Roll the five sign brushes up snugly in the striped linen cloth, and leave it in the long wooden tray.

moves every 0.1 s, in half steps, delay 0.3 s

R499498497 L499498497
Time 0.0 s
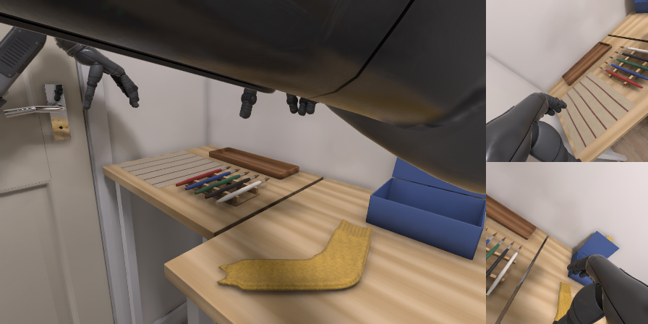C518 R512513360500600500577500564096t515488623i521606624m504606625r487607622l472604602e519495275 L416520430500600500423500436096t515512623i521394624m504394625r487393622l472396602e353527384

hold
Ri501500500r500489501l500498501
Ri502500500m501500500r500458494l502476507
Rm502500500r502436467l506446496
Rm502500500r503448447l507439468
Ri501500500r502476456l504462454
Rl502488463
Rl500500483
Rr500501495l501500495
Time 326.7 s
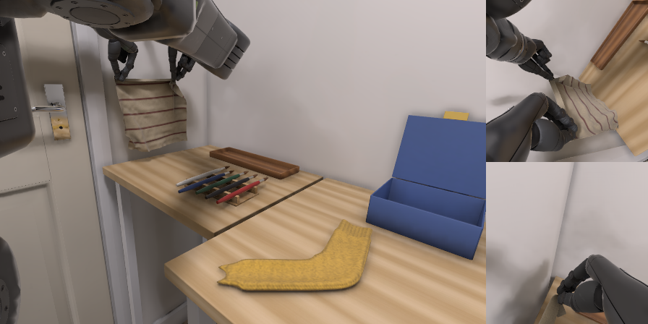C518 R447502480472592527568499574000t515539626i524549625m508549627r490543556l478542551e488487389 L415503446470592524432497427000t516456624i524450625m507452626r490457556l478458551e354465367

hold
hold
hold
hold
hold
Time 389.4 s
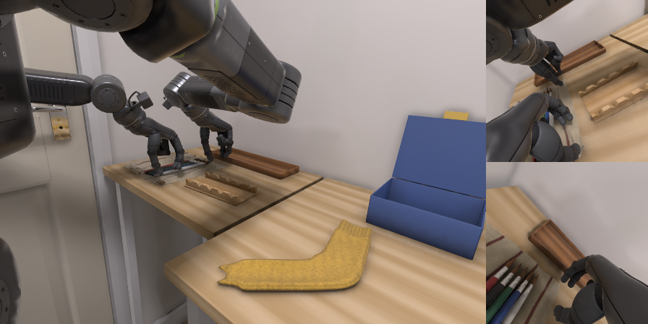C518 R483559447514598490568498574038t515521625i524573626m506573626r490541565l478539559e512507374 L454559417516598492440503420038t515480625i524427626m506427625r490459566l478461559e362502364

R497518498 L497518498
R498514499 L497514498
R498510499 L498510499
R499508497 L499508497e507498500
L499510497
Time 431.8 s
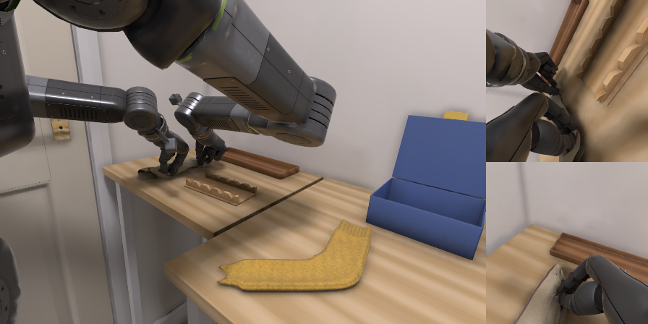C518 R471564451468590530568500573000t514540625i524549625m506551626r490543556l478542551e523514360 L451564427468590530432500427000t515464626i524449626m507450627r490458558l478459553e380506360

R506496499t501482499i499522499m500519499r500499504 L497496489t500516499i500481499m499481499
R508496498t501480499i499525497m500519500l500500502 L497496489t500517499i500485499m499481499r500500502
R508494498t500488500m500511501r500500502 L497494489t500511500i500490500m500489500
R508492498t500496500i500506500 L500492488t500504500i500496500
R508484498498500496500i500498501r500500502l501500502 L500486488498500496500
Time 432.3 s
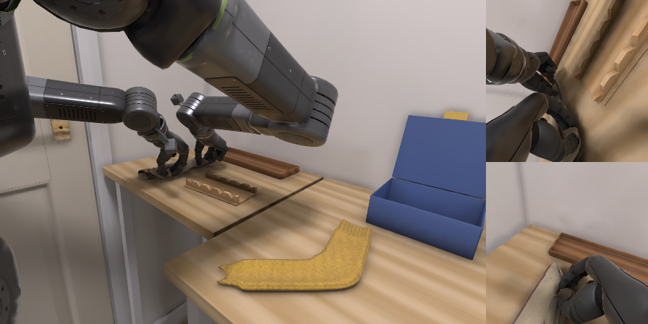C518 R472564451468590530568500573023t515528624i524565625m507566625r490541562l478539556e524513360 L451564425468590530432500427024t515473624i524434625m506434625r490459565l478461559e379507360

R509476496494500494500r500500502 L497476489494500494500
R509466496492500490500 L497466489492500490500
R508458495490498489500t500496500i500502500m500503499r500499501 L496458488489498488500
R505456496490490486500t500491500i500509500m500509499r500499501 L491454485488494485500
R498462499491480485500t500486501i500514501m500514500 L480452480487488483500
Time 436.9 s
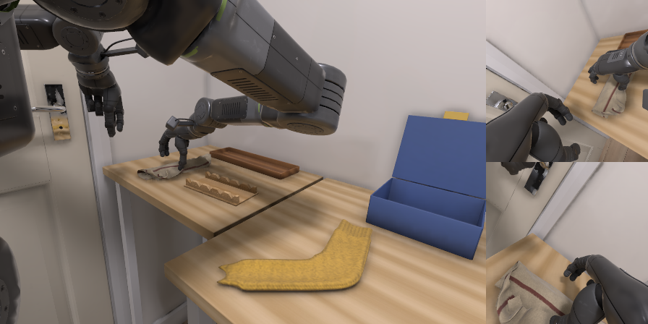C518 R450561443477595520429469564068t515505624i523588625m507588625r490540566l479539559e527509360 L426532406500600500526500404038t515480624i524427625m506426625r490460566l478461559e354485367

hold
R500502496
R504506493501500498500
R508508491
R511506490
R512502489
R512500489
R512500489
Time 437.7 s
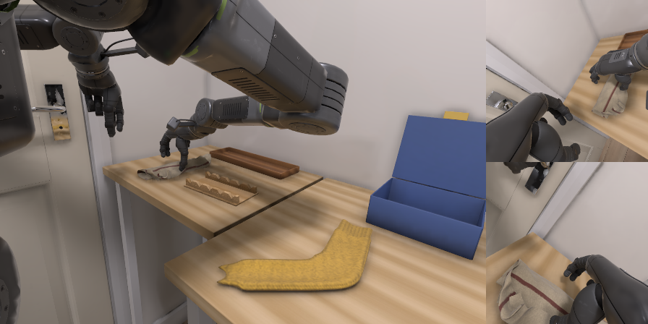C518 R451562443477595521429469564068t515505624i523588625m507588625r490540566l479539559e528509359 L426532406500600500526500404038t515480624i524427625m506426625r490460566l478461559e354485367

R511500490t500498500
R507500493
Rt500497500
Rt499496500
hold
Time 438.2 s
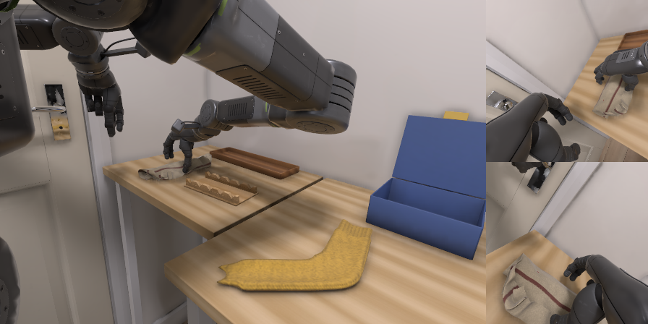C518 R454562441477595521429469564066t515507624i523588625m507588625r490540566l479539559e530508357 L426531406500600500526500404038t515480624i524427625m506426625r490460566l478461559e354485367

R498500496
Rt500496500
hold
hold
R500500496t500501500i500498501m500499500
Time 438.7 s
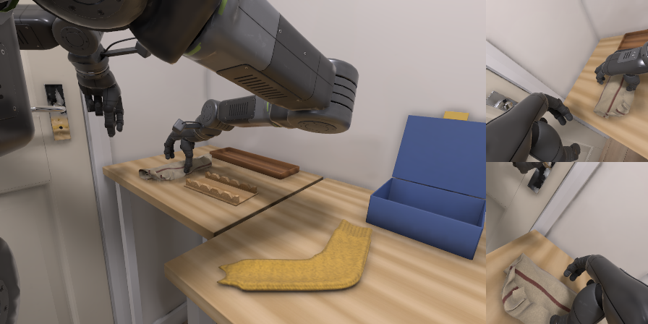C518 R454562440477595521429469564067t515506624i523588625m507588625r490540566l479539559e530508357 L426532406500600500526500404038t515480624i524427625m506426625r490460566l478461559e354485367

R502500494500502500500t501506500i500495500m500497499r500500499l500500499
R503500492t500504500i500496500m500496500r500500501l500499500
R502500494502500501500m500498500r500500499
R502500494i500498500m500498500r500500501l500500501
R503500495502500501500t500501500
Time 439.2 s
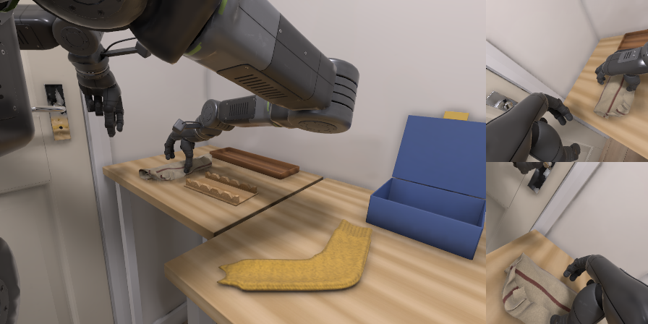C518 R455562440477595521430469564064t515508625i523586626m507587625r490540566l479539559e530507356 L426532406500600500526500404038t515480624i524427625m506426625r490460566l478461559e354485367

R503500495502500501500t501506500i500496500m500496500r500500499l500501499
R503500495503500502500t500503500i500496500m500496500r500501500l501500500
R502500494t500502500i500496500m500495500r499500500
R502500494t500501500i500499500m500499500r500500501
R503500492501500503500t500507499i500497500m500497500r500500498l500500499
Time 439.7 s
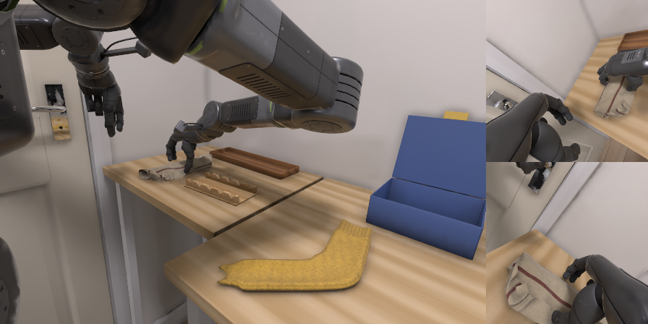C518 R456563439477595522430468564054t515513624i523582625m506583625r490540566l478539560e531507355 L426531406500600500526500404038t515480624i524427625m506426625r490460566l478461559e354485367

R503500492502502504500t500503500i500496500m500496500r501500500l499500500
R502500494t500502500i500495500m500495500l500500501
R500498496m500495500r500500501l500500501
R500500496498500496500t500503500m500499500l501500500
R499500497493500493500t501509498i500496499m500496499r499500497l501500497
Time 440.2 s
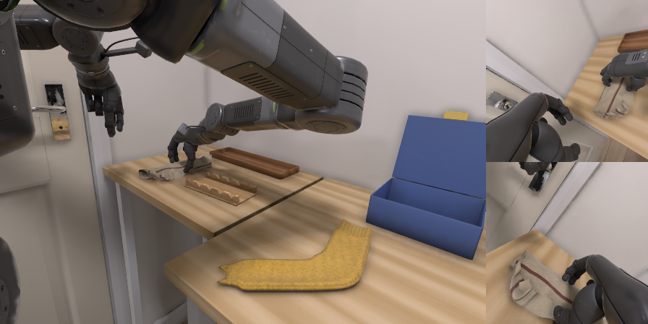C518 R457563438475594523431466564042t515520624i523577625m506578625r490540565l479539559e533507354 L426532406500600500526500404038t515480624i524427625m506426625r490460566l478461559e354485367

R497502498490500489500t501514497i500493499m500494498
R496500500492500490500i500493499r500500497
R497500501494500491500t500505500i500496500m500497500r500500497l501500497
R498500499493500493500t500500501i500498500m500499501
Rt500499501r500500497
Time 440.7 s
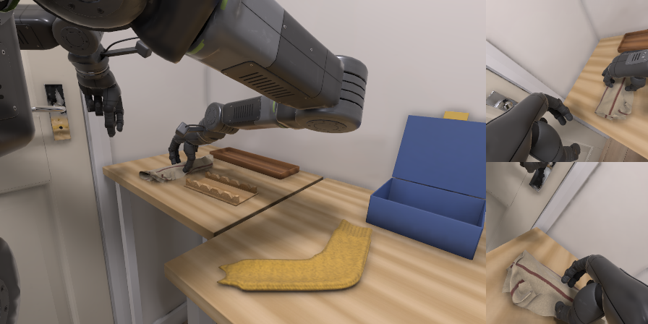C518 R457564438478596520430470565029t516528623i523571625m506572624r490540564l479539558e532507354 L426532406500600500526500404038t515480624i524427625m506426625r490460566l478461559e354485367

Rm500498500l500501498
Rt500499500m500498500r500501499l500501499
Rt500499500l500501500
R499500497501500498500t499498500i500499500m500499500r500501502l500500502
hold
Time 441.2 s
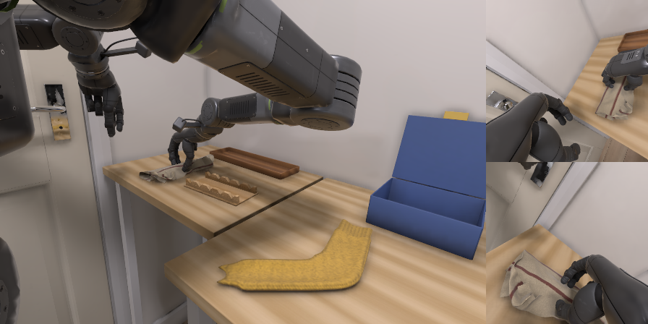C518 R457564438483597516429476566028t516529624i524571625m507572625r490540560l479539555e531506356 L426532406500600500526500404038t515480624i524427625m506426625r490460566l478461559e354485367

Rr500500503l500499502
Rt500499501l500500502
Rr500500502l500500502
hold
hold
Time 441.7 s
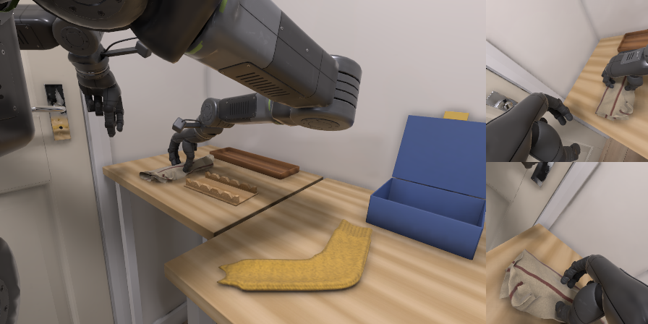C518 R457564438483597516429477566030t515526624i524570625m507571625r490541562l479540556e531506356 L426532406500600500526500404038t515480624i524427625m506426625r490460566l478461559e354485367

Rr500500501
hold
hold
Rl500499501
hold
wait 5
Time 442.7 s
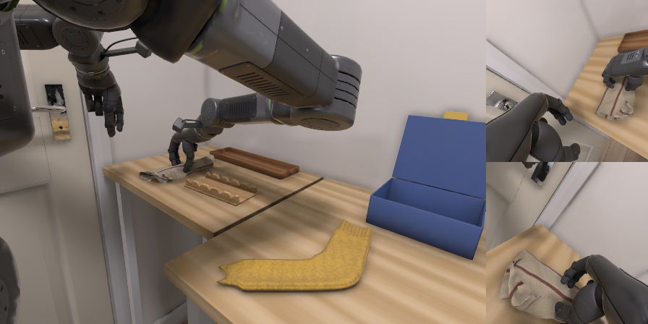C518 R457564438483597516429477566030t515526624i524570625m507571625r490541565l478539559e531506356 L426531406500600500526500404038t515480624i524427625m506426625r490460566l478461559e354485367

hold
hold
hold
hold
hold
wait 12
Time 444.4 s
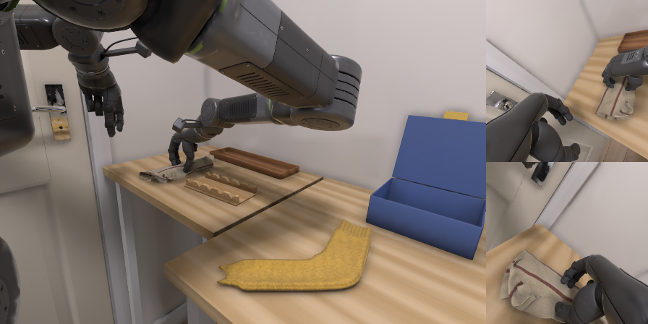C518 R457564438483597516429477566030t515526624i524570625m507571625r490541565l478539559e531506356 L426531406500600500526500404038t515480624i524427625m506426625r490460566l478461559e354485367

hold
hold
hold
hold
hold
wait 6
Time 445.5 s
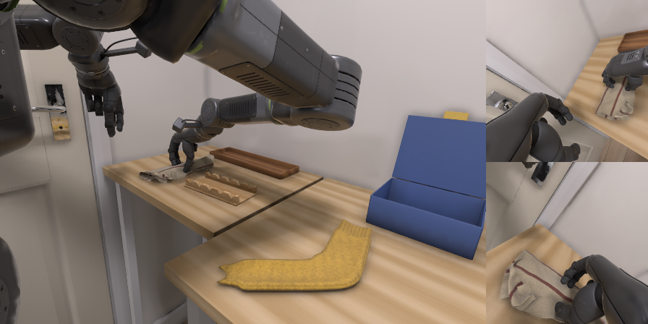C518 R457564438483597516429477566030t515526624i524570625m507571625r490541565l478539559e531506356 L426531406500600500526500404038t515480624i524427625m506426625r490460566l478461559e354485367

hold
hold
hold
hold
hold
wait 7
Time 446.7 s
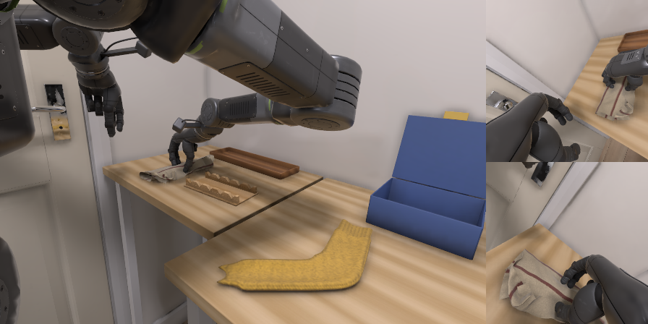C518 R457564438483597516429477566030t515526624i524570625m507571625r490541565l478539559e531506356 L426531406500600500526500404038t515480624i524427625m506426625r490460566l478461559e354485367

hold
hold
hold
hold
hold
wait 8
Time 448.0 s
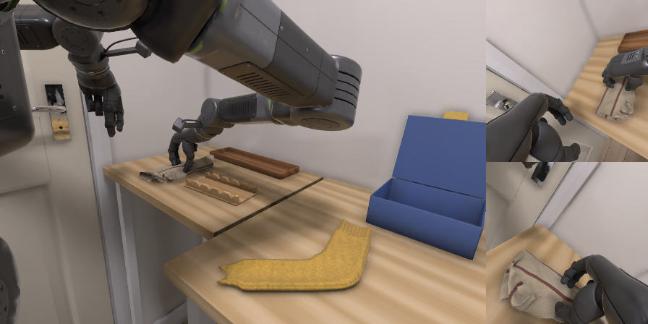C518 R457564438483597516429477566030t515526624i524570625m507571625r490541565l478539559e531506356 L426531406500600500526500404038t515480624i524427625m506426625r490460566l478461559e354485367

hold
hold
hold
hold
hold
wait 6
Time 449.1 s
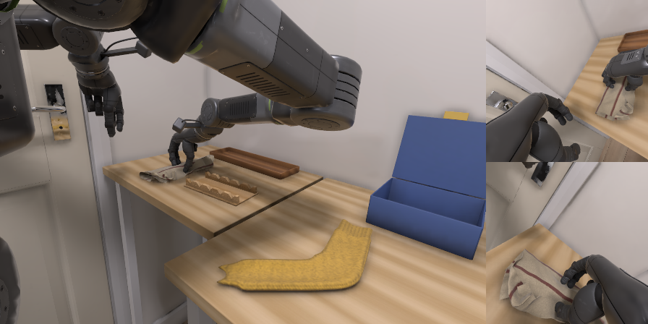C518 R457564438483597516429477566030t515526624i524570625m507571625r490541565l478539559e531506356 L426531406500600500526500404038t515480624i524427625m506426625r490460566l478461559e354485367

hold
hold
hold
hold
hold
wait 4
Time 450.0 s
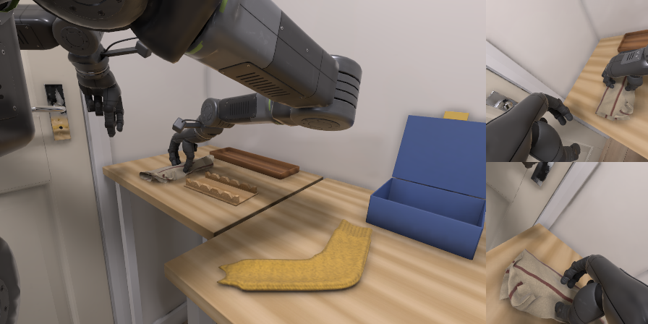C518 R457564438483597516429477566030t515526624i524570625m507571625r490541565l478539559e531506356 L426531406500600500526500404038t515480624i524427625m506426625r490460566l478461559e354485367

hold
hold
hold
hold
hold
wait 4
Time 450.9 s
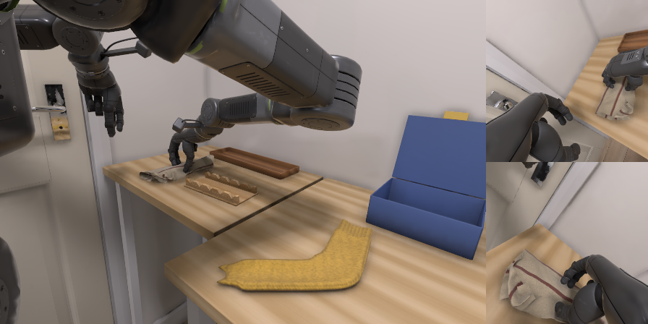C518 R457564438483597516429477566030t515526624i524570625m507571625r490541565l478539559e531506356 L426531406500600500526500404038t515480624i524427625m506426625r490460566l478461559e354485367

hold
hold
hold
hold
hold
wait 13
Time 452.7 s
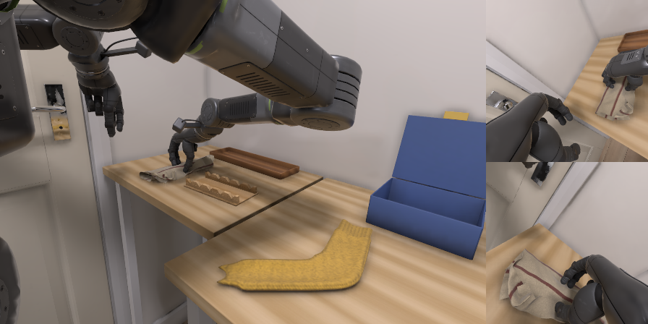C518 R457564438483597516429477566030t515526624i524570625m507571625r490541565l478539559e531506356 L426531406500600500526500404038t515480624i524427625m506426625r490460566l478461559e354485367

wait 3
R497496498
R497490498
R497480498t500499500i500501500m499500500r500500501
R498472499t500497500i500502500m500501500
R502468501497508501500t500495500i500503500m500502500l501500501 L503502499500504500500
R504468505494520498500i500503500m500502500 L506506502500510500500
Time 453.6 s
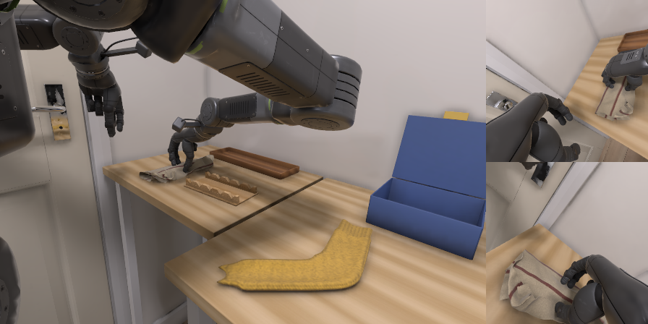C518 R457563438483597516429477566030t515526625i524570625m507571625r490541565l478539559e531506356 L426532406500600500526500404038t515480624i524427625m506426625r490460566l478461559e354485367

R508472510488536497500 L514514504500518500500
R510474514485548498500 L521520508500526500500
R513476520483560497500 L526526512500532500500
R515476521482564495500 L526526512501534498500
R517480522482566495500 L525526513501532498500
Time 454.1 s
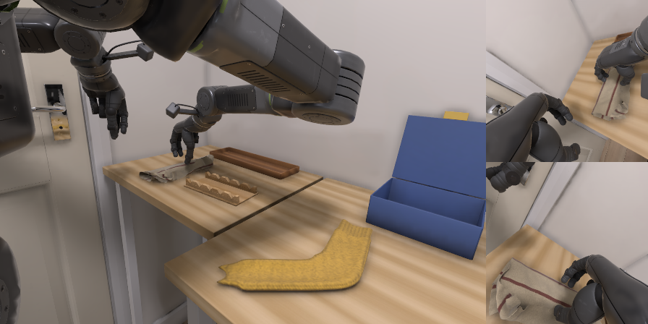C518 R459557439487598513440482578038t515521625i524573625m506573625r490541566l479539560e532504357 L428534406500600500518500402038t515480624i524427625m506426625r490460566l478461559e354486367

R519480522482566495500e471502531 L526526514501534498500
R522486521487562499500 L530528516501534498500
R528492520490560501500 L532530520501536498500
R529500518494556501500 L534532524500538496500
R533504519499554502500 L537532528499538494500e517512499
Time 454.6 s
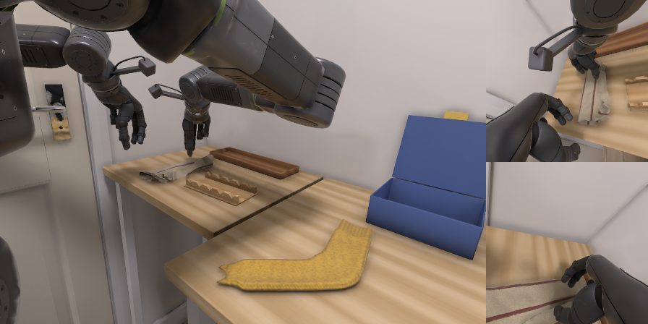C518 R463552445494600503488496599038t515521625i524573625m506573625r490541566l479539560e526506362 L435541410500600500490500400038t515480624i524427625m506426625r490460566l478461559e355489367

R534506517502552501500 L537532528499538494500
R534506517502550501500 L537530528499538497500
R533504516502548501500 L535530527499538497500
R530504516501546503500 L532528525500534496500
R523502512499536502500 L523520519500526496500
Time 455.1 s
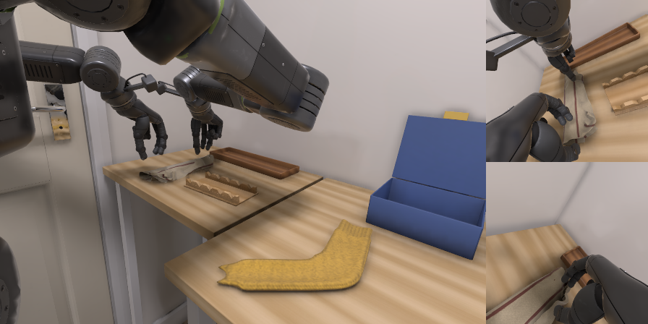C518 R471553450493600503534499594038t515521625i524573625m506573625r490541566l479539560e521508366 L444549417502600498460499408038t515480624i524427625m506426625r490460566l478461559e358492366

R515500507500524500500 L516512512500518496500
R506498502501512498500 L507504504
L502500501501504498500
hold
hold
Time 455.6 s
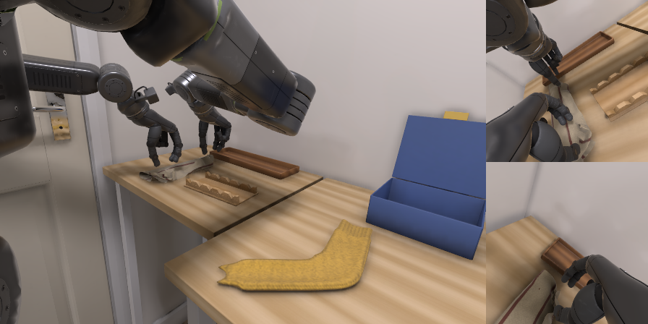C518 R477555453493600505561500580038t515521625i524573625m506573625r490541566l479539560e516511369 L451555422504600497440500420038t515480624i524427625m506426625r490460566l478461559e365497365

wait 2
R494496498501502503500 L502500497497502501500
R488498500504504505500 L504502498496504502500t501495500i500502500m500502500
R481498500506506506500 L507506500493506503500t500498500
R475500498506508509500 L509508501492508505500t500498500i500501500m500501500
R472500499508508510500 L511510502492510505500t500494499i500503500m500503499r500500499l501499499
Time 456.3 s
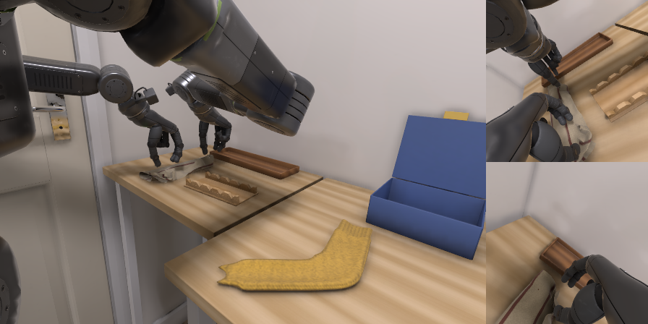C518 R477555453493600506562500579038t515521625i524573625m506573625r490541566l479539560e516511369 L451555423504600497439500421038t515480624i524427625m506426625r490460566l478461559e366497365

R473502497508508510500 L511510502493510503500t500496500i500504500m500505500r500500501l501500500
R478504498507506507500e496504500 L509512501493508503500i500505500
R485508498504506505500 L506512499496506502500t500498500i500504500m500504500l500500501
R491512499 L502514497t500498500i500502500m500501500r499500500
R497518498 L499516497t500493498i500503499m500503499r500500497l500499498
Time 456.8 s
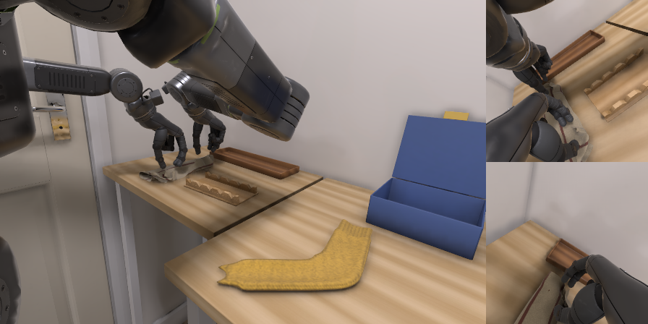C518 R472555454487598512566500575038t515521625i524573625m506573625r490541566l479539560e514513369 L453558423500600490434493426028t515473624i524431625m506430625r490459565l479461559e373498364

R498514499 L499514497t500501500i500501500m500501500r500500499l501500500
R499512497 L498510499t500496499i500503499m500503499r500500499l500500499
R499504497502500501500 L499504497t500503502i500499501m500500501r500500501l500500501
Lt500498500i500501500m500501500
Lt500494498i499503499m500503499r500500498l500500498
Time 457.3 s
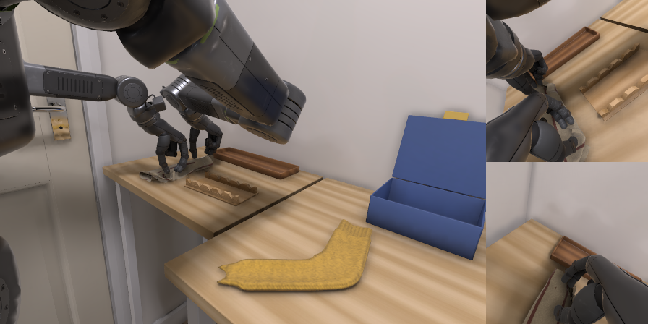C518 R470559454485598514568500573038t515521625i524573625m506573625r490541566l479539560e512515369 L454562423499599488432491428019t515469623i524436625m506435625r490460565l479461558e377500363

Lt501488497i499506499m500506498r500500497
Lt501489497i499506499m500506498l501500497
Lr500500497l501499498
Lt500495499i500503499m500503499r500500497l501499498
Li500503500m500503500l500500498
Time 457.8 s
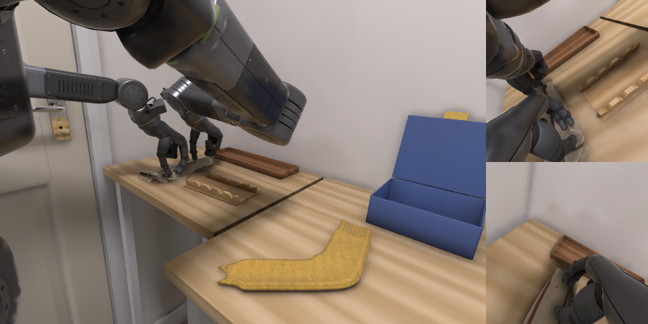C518 R470560454484598514568500573038t515521625i524573625m506573625r490541566l479539560e513515369 L455563423499599489432491428011t516464622i523439624m506438624r490460564l479461557e377500363

Lr500500497l500500498
Lt500497499i500503499m500503500l500500498
Lt500496499i500504499r500499497l500499498
Lm500502500l500499498
hold
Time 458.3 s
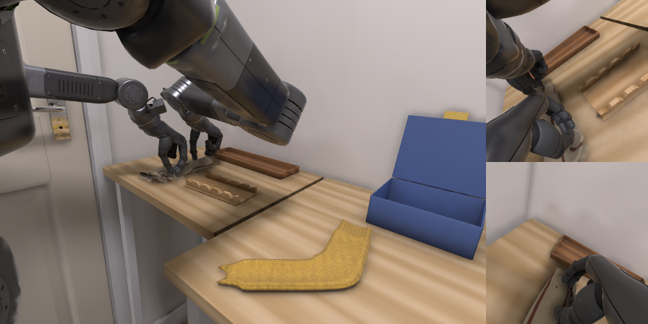C518 R470560454484598514568500573038t515521625i524573625m506573625r490541566l479539560e513515369 L455563423499599489432491427000t516457621i523443624m506444623r490460560l479460554e377500363

Lt501495499i499504499m500502500r499499499l500499499
Li499505499
Lm499503499r499499499
Lt501494498i499506498r500498499
Lm500503499
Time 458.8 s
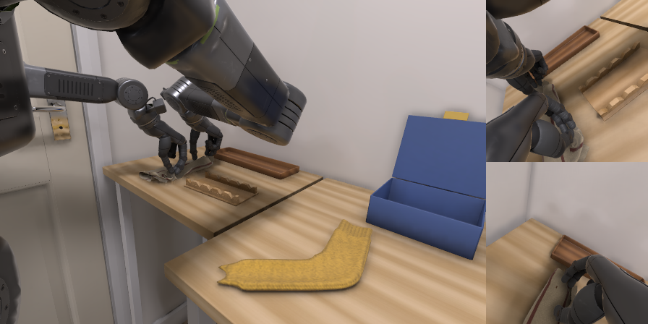C518 R470560454484598514568500573038t515521625i524573625m506573625r490541566l479539560e513515369 L454563423499599489432491427000t516456621i523444624m506446623r490459557l478459552e377500363

Li499506498
hold
Lt501493498
hold
Lm499503499
Li499507498
Lt501493497
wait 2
Lm500503499
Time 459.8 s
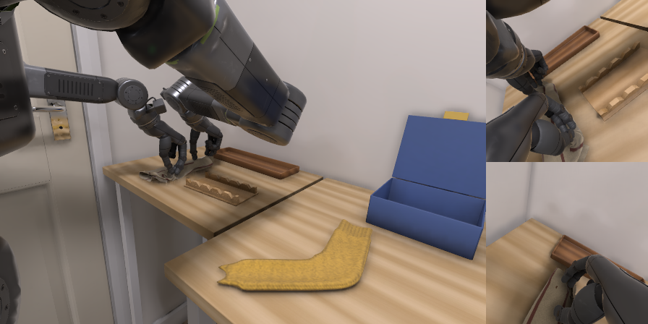C518 R470560454484598514568500573038t515521625i524573625m506573625r490541566l479539560e513515369 L454563423499599489432491427000t515456622i524445625m506448623r490457556l478458551e377500363

hold
hold
hold
hold
hold
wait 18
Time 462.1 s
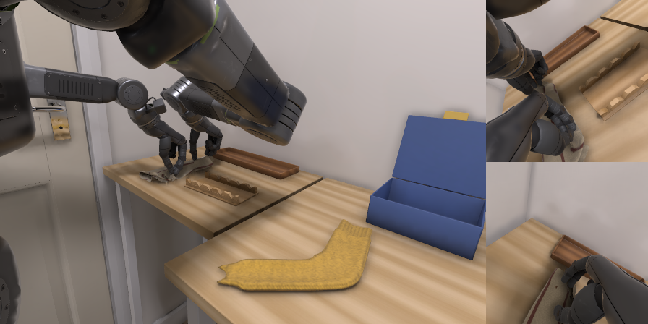C518 R470560454484598514568500573038t515521625i524573625m506573625r490541566l479539560e513515369 L454563423499599489432491427000t515455622i524448625m506448624r490457556l478458551e377500363

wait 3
R500498496 L498496496
R504500493 L498494496
R510500488 L499490494
R512502484 L502486494
R514502481498500499500 L503486492498500499500
R517504480498500496500 L504488490
R520504480494500494500 L503492488496500495500
R518506478492500490500 L504494486494500494500
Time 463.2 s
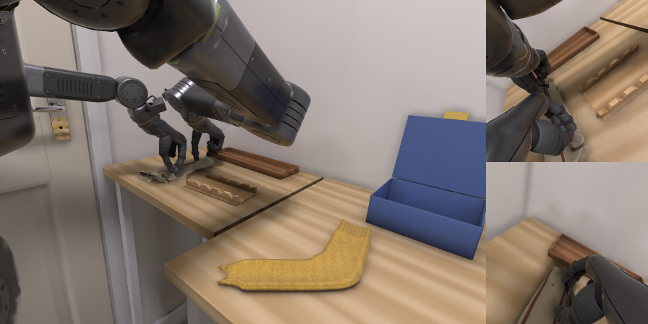C518 R472560452484598514568500573038t515521625i524573625m506573625r490541566l479539560e515515367 L455561423499599489432491427000t515455622i524448625m506448624r490457556l478458551e377500363

R513504482492500490500 L503498488t500503503i500503501m501502502r500503510l501503508
R506500490 L504498490498500496500
R502496497498500499500 Lt500501502i500505500m501503501
Lt500496500i499505498m500505499
Lt500495500l500500501
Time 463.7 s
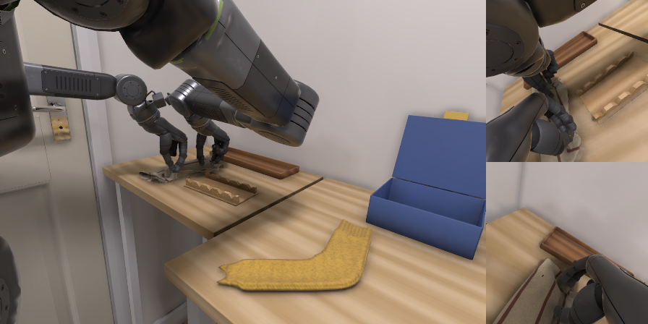C518 R476562448490599510568500573038t515521625i524573625m506573625r490541566l479539560e517515365 L456560421502599485432491428000t515456622i524448625m506448624r490458558l478459553e376500363

Lt500496499m499503499
Lt500491496i498505498m499505497r500500499l500499499
Lt501484494i497509497m499510496r500500497l501500497
Lt501482494i497510496m499510495l501500497
Lt501483494r500500497l501500497
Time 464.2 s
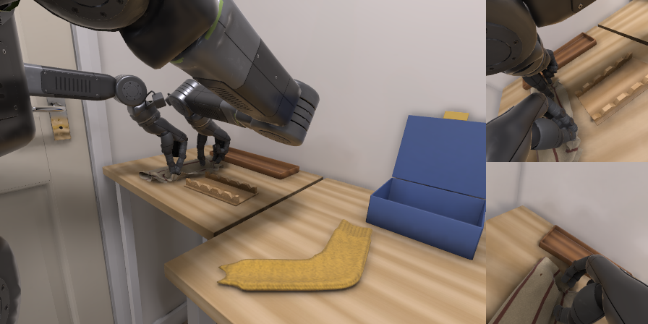C518 R477562448490599509568500573038t515521625i524573625m506573625r490541566l479539560e517514365 L457560420503599485431491428000t515458626i524450625m507450626r490460566l479461560e376500363

Lr500500497
Ll500500498
Lr500500497l500500498
hold
R499496497 L497496498t501487495i497507497m499507496r500500499
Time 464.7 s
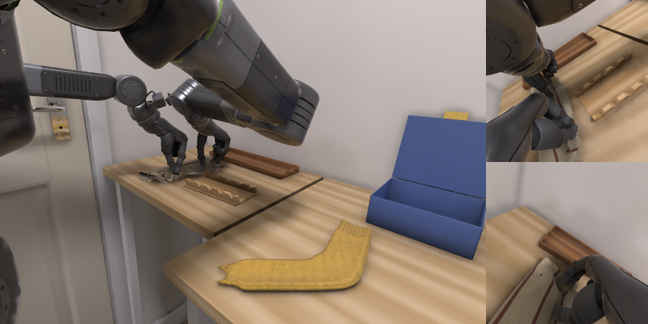C518 R477562448490599509568500573038t515521625i524573625m506573625r490541566l479539560e517514365 L456560420503599485431491428000t516456625i525451625m507452626r490460562l479461556e376500363

R499492497502500501500 L494492498502500501500t500493498i498503499m499503498r500500502l500500502
R502486497505500503500 L489488503503500502500t499504499i499495500m500494499r500499505l500499504
R502480497506500506500 L484484507504500505500t499506499i499495500l500500505
R501476498506500506500 L480482509504500505500i500494500m500494499r500500504
R499474502506500506500 L479484511505500503500i500496500m500497500
R496474507 L475488513503500502500t500505500i499495500m500495500l500500501
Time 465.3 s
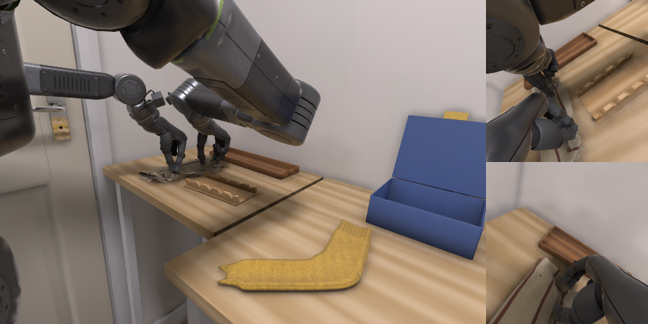C518 R477561448489599510568500573038t515521625i524573625m506573625r490541566l479539560e518514365 L456559421502599486432491428000t515457625i525450626m506450626r490460561l479461556e375500363

R491476514503500502500 L473494516t500507500i499493500m500493500r500500501
R487478518 L473498516
R487480518 L476500516
R489482514 L480500513
R491486511 L485500509
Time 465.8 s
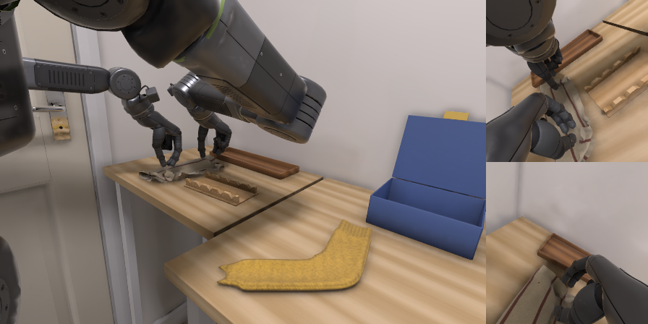C518 R477556449485598514568500573038t515521625i524573625m506573625r490541566l479539560e519513365 L450557424499599489432491427008t515465624i524441625m506441625r490460566l478461559e372498364

R494490506 L491498504
hold
hold
hold
R502500494498500496500i500499500 L500498493t500502500i500498500m500498500
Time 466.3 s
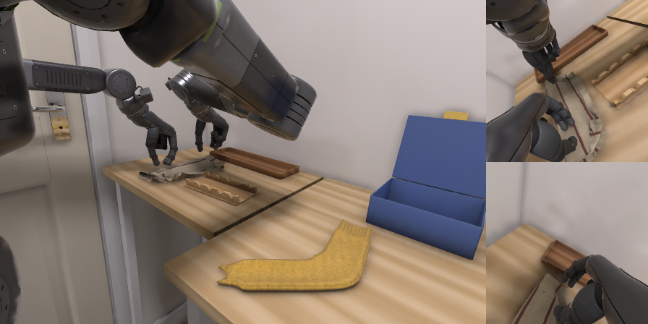C518 R474553453485598514568500573038t515521625i524573625m506573625r490541566l479539560e516512368 L446557428499599488432491427016t515468624i524438625m506438625r490460566l478461559e371498364

R505502489493500493500t500501500i500498500m500498500 L503498488t500504500i500497500m500497500
R508506479488500485500t500505499i500499500 L509498482503500499500t500505500i500495500m500495500
R512508474484500480500t500503500i500499500 L512498477t500503500i500497500m500497500
R513510472482498479500t500503500 L514496474t500505500i500495500m500494500
R514510474482500479500t501506499i500497500m500497499r500500499l500501498 L514496474t500503500i500497500m500497500
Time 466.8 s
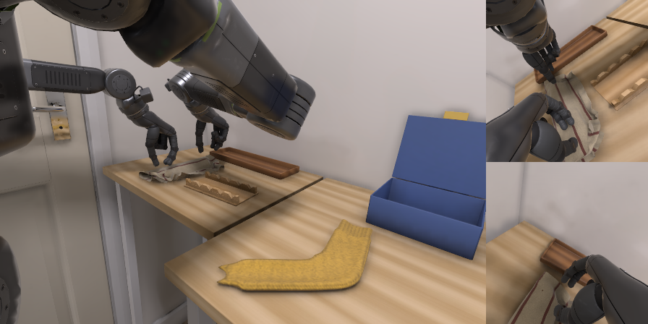C518 R475554452488599511568500573037t515521625i524572625m506572625r490541566l479539560e516512368 L447557426499599489432491427020t515471624i524435625m506436625r490460566l478461559e370498365

R513512475484500480500t500499500i500500501m501500500r500499500l500501500 L515500476501500498500t500506500i500494500m500494500
R511512479485500483500t500504499i500498500m500498500 L514504478i500496500
R507514485490500489500t500497501i500499500m500500501l500500501 L509510482
R503514492 L505516489
R500516496 L503520492
